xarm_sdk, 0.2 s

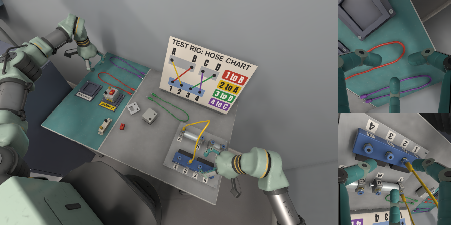R 463 -160 131, -13 34 -93, -30 88 36, 65, tips 0 -41 147, 34 20 147, -35 20 147. L 482 627 90, 0 -1 -100, -23 97 -1, 44, tips 0 30 132, 26 -15 132, -26 -15 132. Base. Camera 244 -64 765, 40 25 -88, 66 -75 9
right.set_servo_cartesian([462.9, -160.1, 130.6, 158.8, -1.0, -161.1])
right.set_gripper_position(386)
right.move_thumb(0.0, -40.5, 146.7)
right.move_index(34.4, 19.9, 146.9)
right.move_middle(-35.3, 20.1, 146.7)
left.set_servo_cartesian([481.5, 627.3, 90.0, -179.6, 0.0, -166.6])
left.set_gripper_position(266)
left.move_thumb(0.0, 30.4, 132.3)
left.move_index(26.0, -15.3, 132.3)
left.move_middle(-26.1, -15.1, 132.5)
base.move(0.0, 0.0, 0.0)

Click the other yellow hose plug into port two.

right.set_servo_cartesian([461.4, -154.2, 127.0, 158.8, -1.0, -160.9])
right.set_gripper_position(326)
right.move_thumb(0.0, -32.5, 146.7)
right.move_index(27.4, 15.9, 146.9)
right.move_middle(-28.3, 16.1, 146.7)
left.set_servo_cartesian([481.4, 627.7, 89.9, -179.6, 0.0, -166.6])
left.set_gripper_position(265)
left.move_thumb(0.0, 30.5, 132.4)
left.move_index(26.2, -15.5, 132.4)
left.move_middle(-26.1, -14.7, 132.7)
